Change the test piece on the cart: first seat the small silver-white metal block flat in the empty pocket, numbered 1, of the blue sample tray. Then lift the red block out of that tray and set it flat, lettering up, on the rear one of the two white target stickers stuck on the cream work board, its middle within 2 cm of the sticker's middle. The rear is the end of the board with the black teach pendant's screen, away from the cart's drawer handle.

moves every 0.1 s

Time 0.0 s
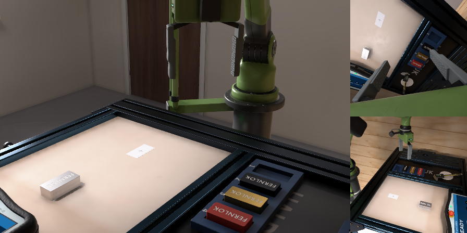C523 R516555426500600500599500515104

R500500500500500500460
R494503499499502500460
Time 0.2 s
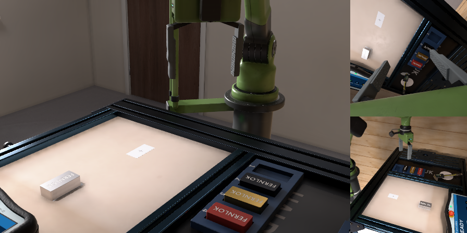C523 R515555426500600500599500515104

R485507497498506501460
R474513494497510501500
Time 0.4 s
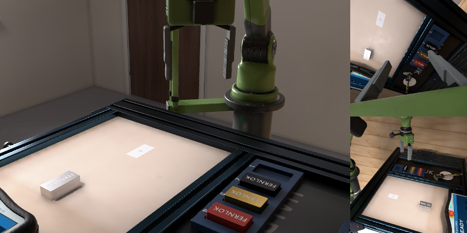C523 R512557425499600498599501510088

R466518492496513501460
R459522492495515501469
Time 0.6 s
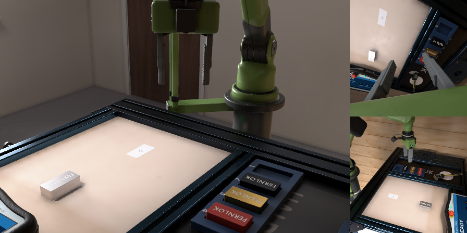C523 R504561424499600496600501500060

R454524493494517502500
R451525494494517502500
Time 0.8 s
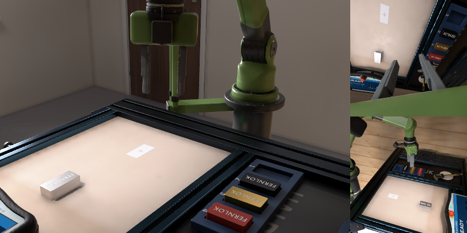C523 R495566422497600492599502488050

R449526493494517502500
R449527492494517502500
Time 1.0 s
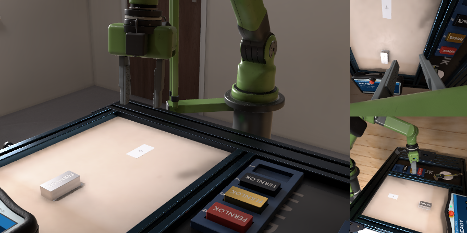C523 R485571421495599489597502477050

R450528492494517502500
R451530493494517502500
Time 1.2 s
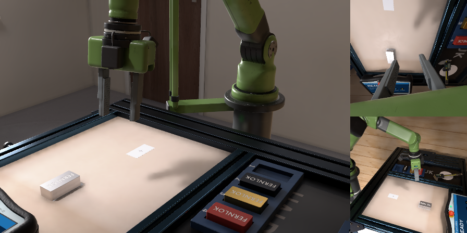C523 R475577419492599485594502465050

R452530492494516502500
R453531492494515502500
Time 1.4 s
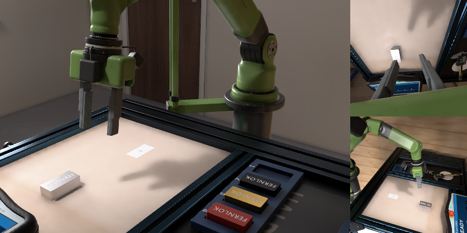C523 R465583418490598483589501455050

R455533494495514502500
R461532496496511502500
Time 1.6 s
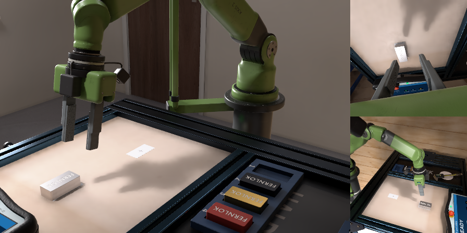C523 R456590417487597481584501447050

R470529497497508501500
R480522498498505501500
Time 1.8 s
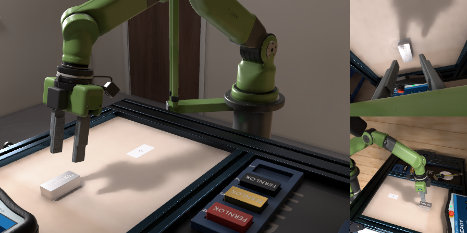C523 R451595416486597480582500442050

R489516499
R495509499499501501500
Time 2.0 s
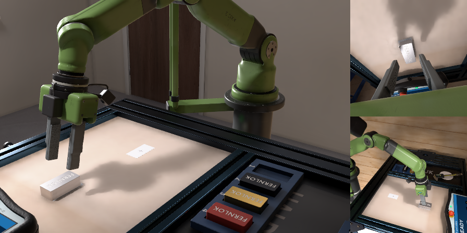C523 R449598416485597479581500441050

R498505499
R499503500
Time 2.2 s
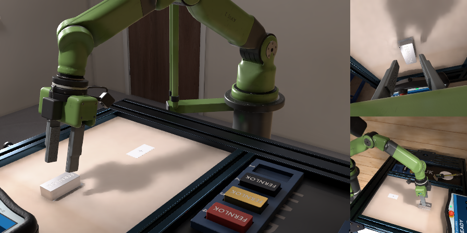C523 R449599416485597479581500441050

hold
hold
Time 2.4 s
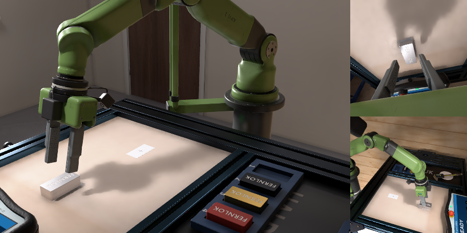C523 R449599416485597479581500441050

hold
R499506497
R498513495
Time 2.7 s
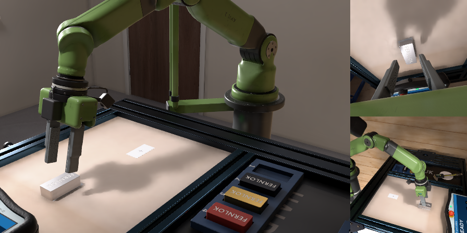C523 R448600416485597479581500441050

R498519494
R498519496
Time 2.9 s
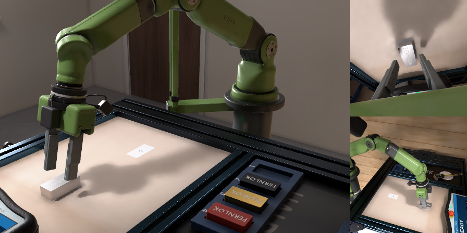C523 R448604415485597479581500441050

R498515497
R499510498
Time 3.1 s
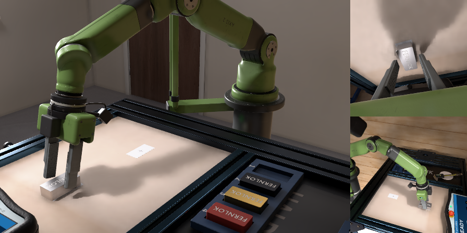C523 R448607414485597479581500441050

R500505499
hold
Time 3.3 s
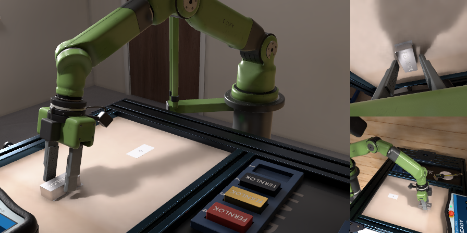C523 R448608414485597479581500441050

R500500500
R500500500500500500460
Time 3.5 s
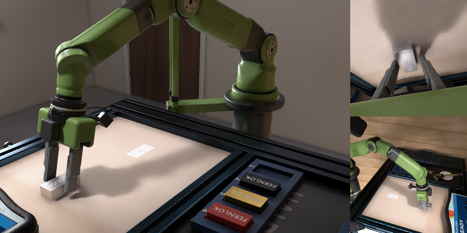C523 R448608414485597479581500441050

R500500500500500500460
R500500500500500500460
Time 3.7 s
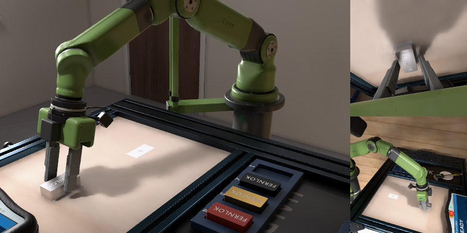C523 R448608414485597479581500441041

R500500500500500500460
hold
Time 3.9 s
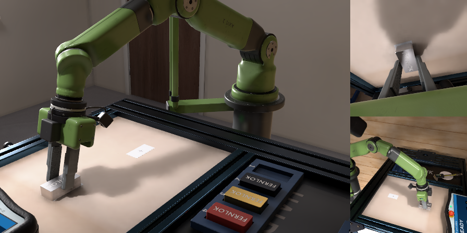C523 R448608414485597479581500441034

hold
hold
hold
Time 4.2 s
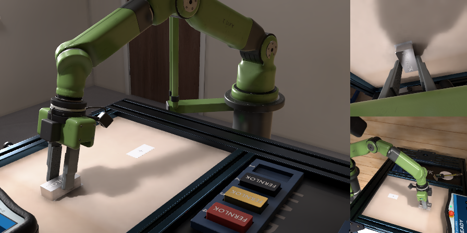C523 R448608414485597479581500441034

R503492500500499500500
R509484501500497500500
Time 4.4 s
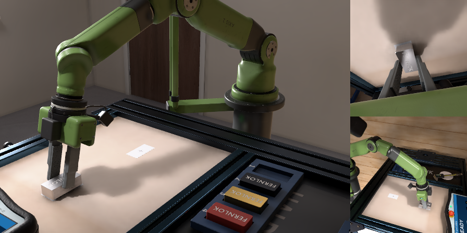C523 R449607414485597479581500442034

R519480503500492500500
R529483505500487500500
